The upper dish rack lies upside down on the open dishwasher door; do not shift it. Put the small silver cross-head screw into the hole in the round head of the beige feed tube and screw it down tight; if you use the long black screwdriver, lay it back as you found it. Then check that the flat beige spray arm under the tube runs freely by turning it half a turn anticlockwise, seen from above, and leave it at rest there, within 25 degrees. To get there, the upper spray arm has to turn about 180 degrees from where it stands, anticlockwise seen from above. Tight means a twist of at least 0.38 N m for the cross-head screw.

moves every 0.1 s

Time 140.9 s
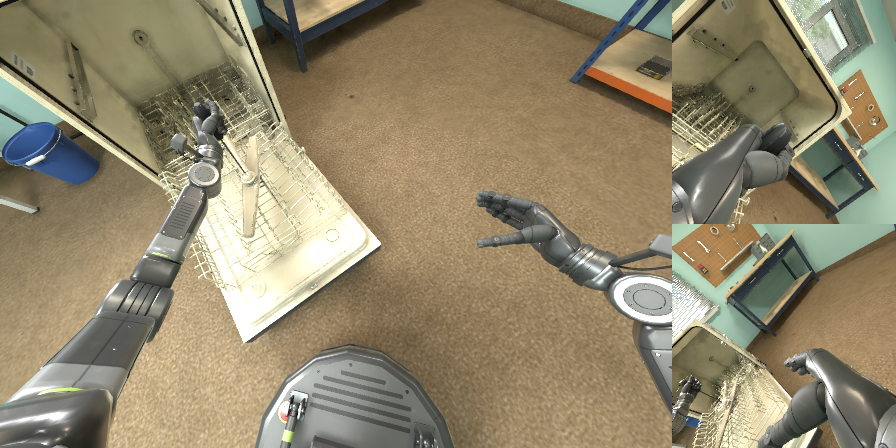C565 R561605297407524527531515594096t515488623i521606624m504606625r487607622l472604602e606599183 L413596383555496583583508445000t536425595i521459568m506462566r490464559l480470563e398596254

L494498504500484498500
L492499507499479499500
L487500508498475499500
L483501508497471498500
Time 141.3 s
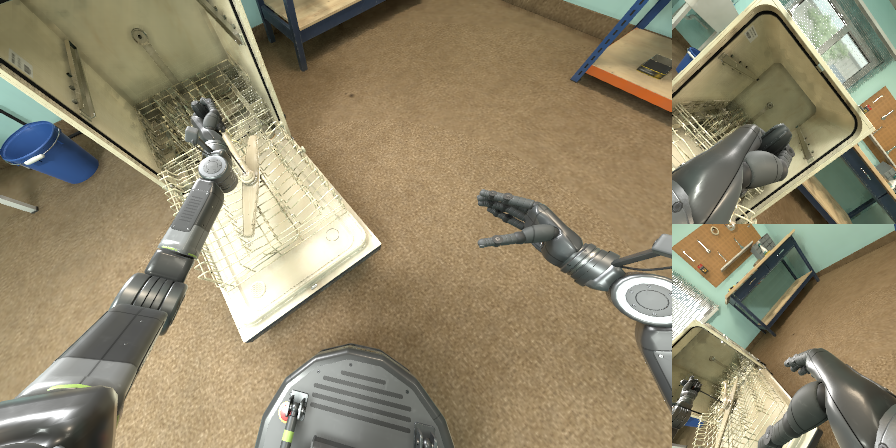C565 R561604297407524527531515594096t515488623i521606624m504606625r487607622l472604602e606598182 L408596386530498595595506470000t536425595i521459568m506462566r490464559l480470563e404598257

L480501506497469498500
L478501504497469498500
L477501501497469497500
L477502498497469497500
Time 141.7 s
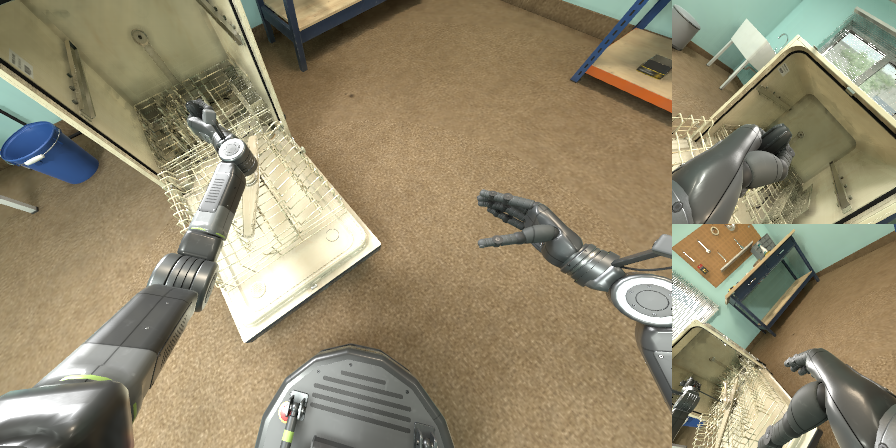C565 R561604297407524527531515594096t515488623i521606624m504606625r487607622l472604602e606598182 L398597388488502599599502512000t536425595i521459567m506463565r490464559l479470563e419597267

L478503495497468497500
L481503494498472497500
L489504495499483498500
L498506498500497499500
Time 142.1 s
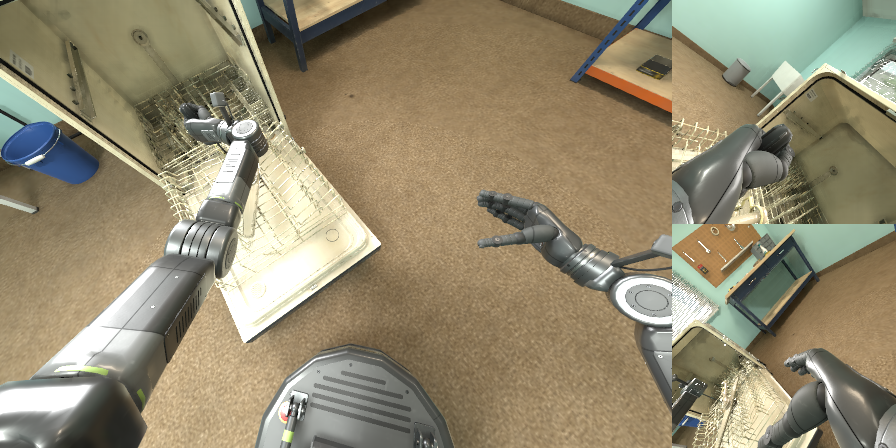C565 R561605297407524527531515594096t515488623i521606624m504606625r487607622l472604602e606598182 L389598387455506589589500545000t536425595i521459567m506463565r490464559l480470563e430587279

L508506504500514499500
L515506509500527500500e471526472
L520505509501534500500i499499495m500496499r500498500e464525468
L523505507501536500500i499499493m500495500r500497500e463517470
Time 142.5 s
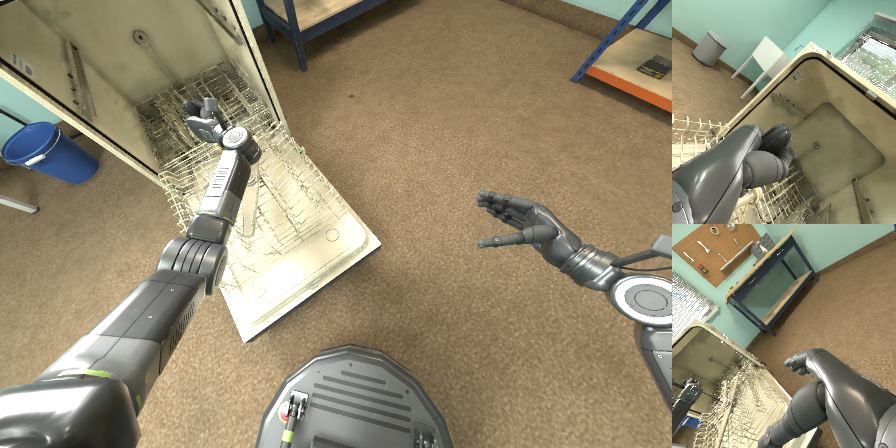C565 R561605297407524527531515594096t515488623i521606624m504606625r487607622l472604602e606598183 L395598391483507598599500517000t536425595i521459568m506463566r490464559l480470563e421595271

L524505503501536500500i498500492m500495500r500496500e464510472
L525505500502536500500i499500492m499495499e463503476
L526504496502536500500m499496498r499496499e461496480
L525504493502536499500i500500492m499498496e464491485
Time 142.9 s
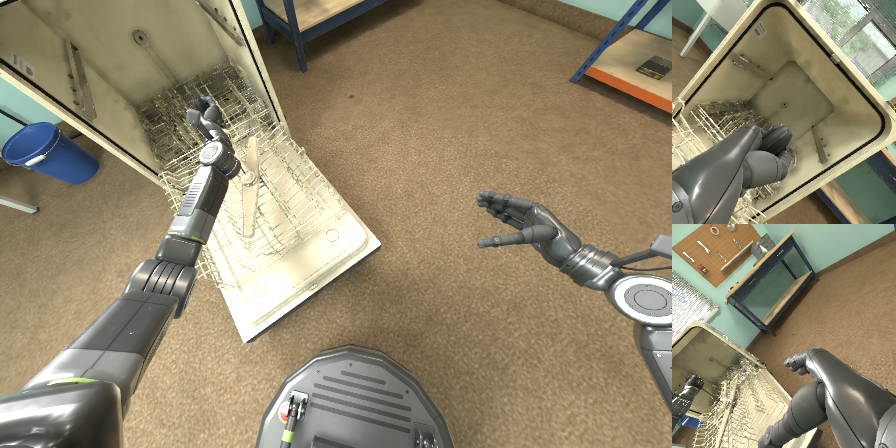C565 R561605297407524527531515594096t515488623i521606624m504606625r487607622l472604602e606599183 L407598392532507595595500468000t536425595i520459568m505460568r490463560l480470564e406595262

L523504491502536499500
L523504488501537499500
L523504485501537499500
L523503482501537499500
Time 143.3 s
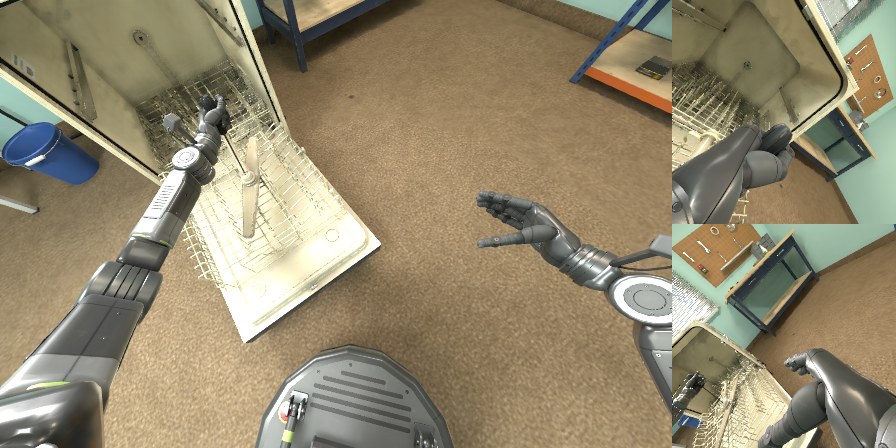C565 R561605297407524527531515594096t515488623i521606624m504606625r487607622l472604602e606599183 L417599388572508569569499428000t536425595i520459568m505461567r490463561l480470564e396590260

L521504480502537499500
L517504478502537499500
L513504478502534498500
L510504478501531498500
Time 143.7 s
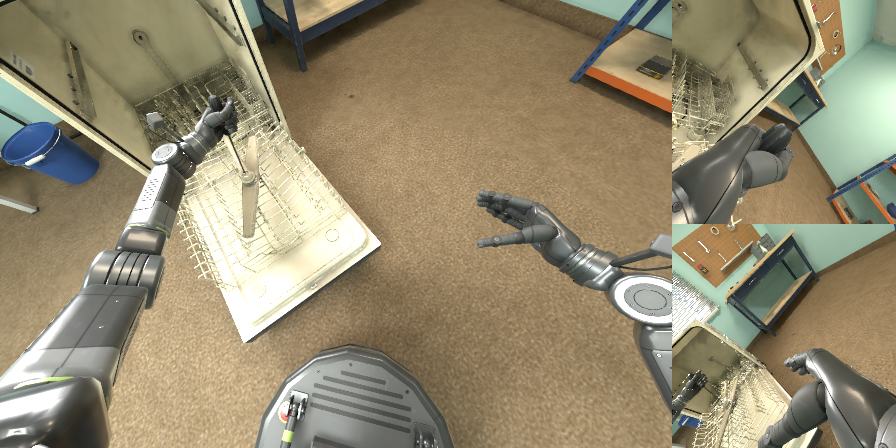C565 R561605297407524527531515594096t515488623i521606624m504606625r487607622l472604602e606599183 L425599380595508529529499404000t536425595i520459568m505461567r490463561l480470564e399586267

L506504482501523498500
L503503487501513499500i501499494m501498494r500499497
Li501500492m502499493r500499495
Li502500492m502499492r500498494
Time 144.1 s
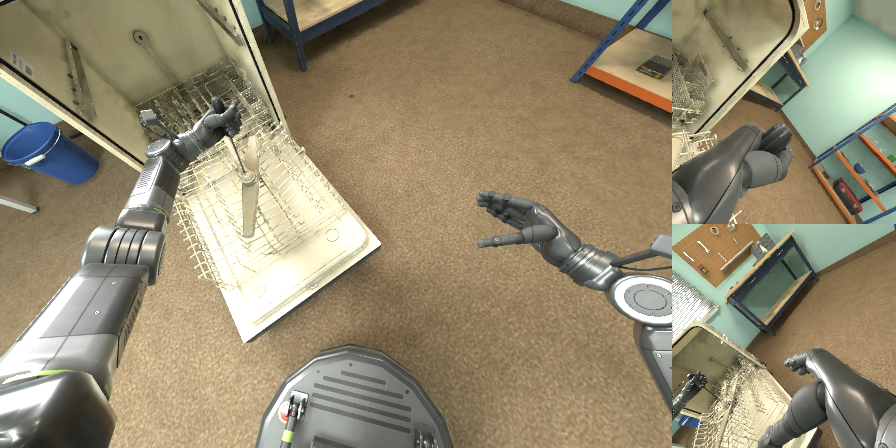C565 R561605297407524527531515594096t515488623i521606624m504606625r487607622l472604602e606599183 L427599375599508510510499401000t536425595i520459568m506461567r490464560l480470563e402580274

Lm502499492r500498494
L500503496m500499492r499497496
Lr499496499
L499500496
